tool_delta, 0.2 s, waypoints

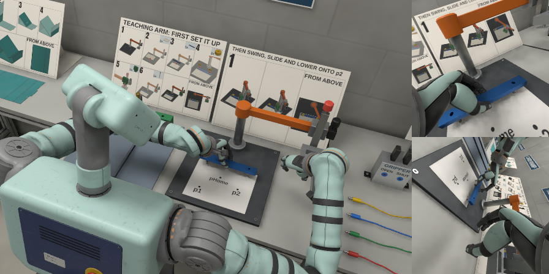R 317 825 704, 29 90 32, -74 0 67, 43, tips 13 11 104, 17 67 106, 4 67 105. L 125 883 789, 42 90 -14, -31 0 -95, 17, tips 12 -24 105, 18 -53 106, 4 -54 105. Base. Camera 1753, 4 70 71, 100 -6 0

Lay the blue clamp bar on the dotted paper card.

R500500500500500500501t500500500i500500500m500500500 L499500502500500500485t502484495i499511497m500506498 B500500500
